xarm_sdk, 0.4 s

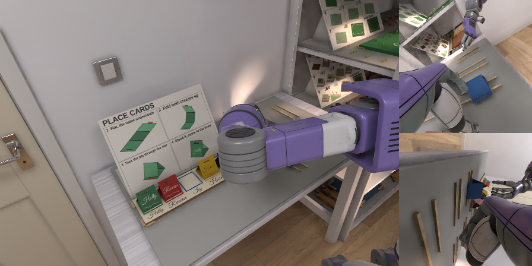R 461 18 870, 75 44 -50, -53 85 -5, 0, tips 22 44 80, 17 46 124, 6 44 74, -10 40 66. L 323 309 915, 4 -6 -100, -56 82 -8, 63, tips 15 -8 124, 21 -86 126, 4 -86 126, -13 -86 122. Base. Camera -381 595 1531, 81 -4 -58, -11 -99 -9
right.set_servo_cartesian([461.4, 18.2, 870.3, -174.8, 60.2, -143.4])
right.set_gripper_position(0)
right.move_thumb(21.5, 44.0, 80.5)
right.move_index(17.4, 46.5, 124.1)
right.move_middle(5.9, 43.8, 74.4)
right.move_ring(-9.7, 39.8, 66.4)
left.set_servo_cartesian([322.7, 309.4, 915.4, -175.6, -0.1, -145.6])
left.set_gripper_position(554)
left.move_thumb(14.6, -8.1, 124.4)
left.move_index(21.4, -85.6, 125.8)
left.move_middle(3.9, -85.7, 125.6)
left.move_ring(-12.8, -86.2, 121.9)
base.move(0.0, 0.0, 0.0)

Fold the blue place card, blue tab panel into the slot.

right.set_servo_cartesian([461.5, 18.2, 870.2, -174.8, 60.2, -143.4])
right.move_thumb(21.5, 44.1, 80.6)
right.move_index(17.0, 48.2, 124.7)
right.move_middle(5.9, 43.7, 75.0)
left.set_servo_cartesian([331.9, 275.4, 885.9, -175.1, -0.4, -152.8])
left.set_gripper_position(621)
left.move_thumb(15.4, -4.1, 124.4)
left.move_index(21.4, -89.2, 125.8)
left.move_middle(3.9, -89.4, 125.6)
left.move_ring(-12.8, -89.9, 121.9)
